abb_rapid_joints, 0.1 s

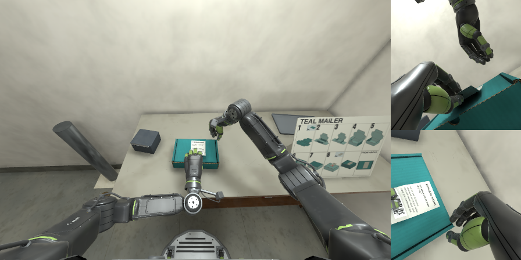R joints 47 21 -38 90 42 -87 6, 543 -106 947, -13 -8 -99, 83 54 -15, 16, tips 15 32 124, 21 62 125, 4 62 125, -13 63 121, -27 65 109. L joints 31 18 -88 99 116 83 -82, 462 -12 906, 85 -3 -53, -53 2 -85, 0, tips 15 -43 124, 21 -54 125, 4 -55 124, -13 -50 121, -28 -51 109. Torso joints 479. Base. Head 0 46. Camera 104 -1 1449, 69 0 -72, 0 -100 0
T_ROB_R: MoveAbsJ [47.1,21.0,-38.2,90.4,42.4,-87.3,6.4], vmax, fine, tool0;
T_ROB_R: g_MoveTo 15.5;
T_ROB_R: Set_thumb [14.8,31.6,124.5];
T_ROB_R: Set_index [21.1,62.2,125.4];
T_ROB_R: Set_middle [4.2,62.0,124.8];
T_ROB_R: Set_ring [-12.8,62.5,121.4];
T_ROB_R: Set_little [-27.4,64.8,109.2];
T_ROB_L: MoveAbsJ [31.1,17.9,-88.4,99.0,115.5,82.7,-82.5], vmax, fine, tool0;
T_ROB_L: g_MoveTo 0.0;
T_ROB_L: Set_thumb [15.1,-43.3,124.1];
T_ROB_L: Set_index [20.8,-53.9,125.3];
T_ROB_L: Set_middle [3.7,-54.7,124.4];
T_ROB_L: Set_ring [-12.6,-50.0,120.5];
T_ROB_L: Set_little [-27.7,-51.4,109.4];
Set_torso [478.9];
Set_base [0.0,0.0,0.0];
Set_head [0.1,45.9];

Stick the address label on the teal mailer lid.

T_ROB_R: MoveAbsJ [47.0,19.9,-38.9,90.2,41.4,-87.1,7.2], vmax, fine, tool0;
T_ROB_R: g_MoveTo 15.9;
T_ROB_R: Set_thumb [14.9,31.4,124.5];
T_ROB_R: Set_index [21.0,62.5,125.4];
T_ROB_R: Set_middle [4.2,62.2,124.9];
T_ROB_R: Set_ring [-12.8,62.4,121.5];
T_ROB_R: Set_little [-27.3,64.6,109.2];
T_ROB_L: Set_thumb [16.6,-54.0,120.1];
T_ROB_L: Set_index [20.1,-46.1,122.5];
T_ROB_L: Set_middle [4.1,-51.4,122.8];
T_ROB_L: Set_ring [-12.5,-49.4,120.3];
T_ROB_L: Set_little [-27.7,-52.0,109.5];
Set_base [0.0,-0.1,0.0];
Set_head [0.2,45.8];
